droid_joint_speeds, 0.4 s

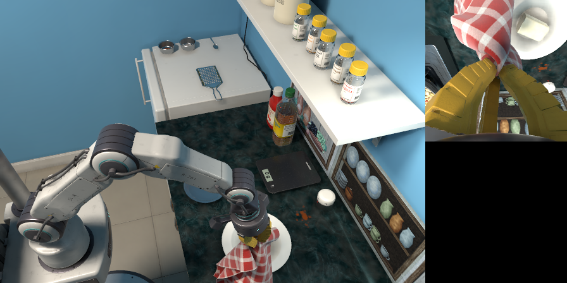R joints 16 38 84 45 -23, 570 -147 265, 22 -6 -97, -12 99 -9, 3. Torso joints 592. Camera 356 -559 1133, 16 66 -73, 97 -25 -2

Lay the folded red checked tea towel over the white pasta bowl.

[-0.25, 0.27, -0.17, -0.05, 0.97, 0.97, 0.000]
